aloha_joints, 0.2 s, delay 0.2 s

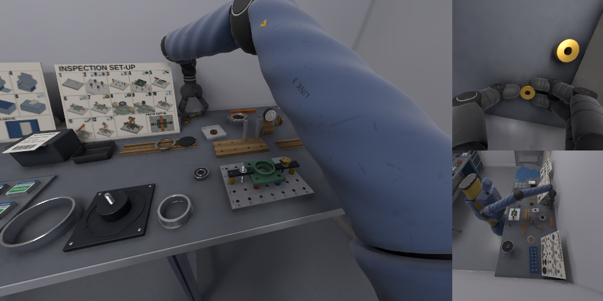R joints 124 -12 -137 51 -69 58 40, 947 126 2, 0 0 -100, -33 94 0, 19, tips 0 -24 158, 15 16 160, -15 19 160. Torso joints 284. Base. Head -3 34. Camera 144 -5 318, 82 -4 -56, -5 -100 0
[2.157, -0.205, -2.395, 0.883, -1.197, 1.018, 0.697, 0.13, 0.000, -0.024, 0.158, 0.015, 0.016, 0.160, -0.015, 0.019, 0.160, 0.284, 0.000, 0.000, 0.000, -0.053, 0.594]

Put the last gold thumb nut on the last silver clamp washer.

[2.157, -0.205, -2.395, 0.883, -1.197, 1.018, 0.697, 0.01, 0.000, -0.019, 0.157, 0.015, 0.014, 0.159, -0.015, 0.016, 0.159, 0.284, 0.000, 0.000, 0.000, -0.053, 0.594]
